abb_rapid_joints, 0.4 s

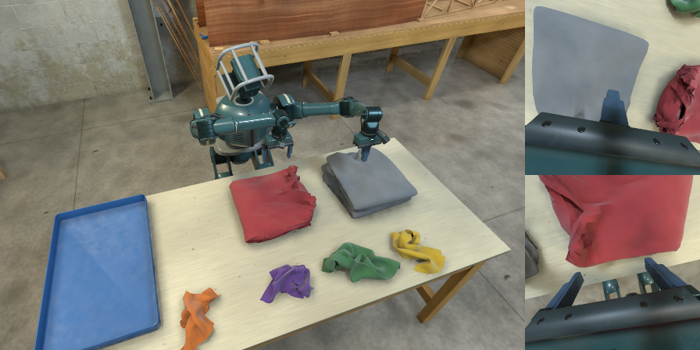R joints 124 3 -93 95 -57 90 90, 330 63 980, 1 -6 -100, 0 -100 6, 110. L joints 112 56 -84 74 -87 110 19, 510 401 1027, 14 -1 -99, -1 -100 1, 0. Torso joints 246. Base. Camera 1342 -356 1938, -67 23 -70, 33 95 0
T_ROB_R: MoveAbsJ [124.0,3.0,-93.1,94.5,-57.0,89.9,89.6], vmax, fine, tool0;
T_ROB_R: g_MoveTo 109.7;
T_ROB_L: MoveAbsJ [112.1,56.1,-83.6,74.2,-86.6,109.6,18.8], vmax, fine, tool0;
T_ROB_L: g_MoveTo 0.0;
Set_torso [246.3];
Set_base [0.0,0.0,0.0];

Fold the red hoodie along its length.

T_ROB_R: MoveAbsJ [123.0,7.4,-94.5,99.2,-58.0,87.3,89.4], vmax, fine, tool0;
T_ROB_L: MoveAbsJ [112.9,64.7,-84.0,73.0,-90.1,113.0,7.9], vmax, fine, tool0;
Set_torso [248.5];
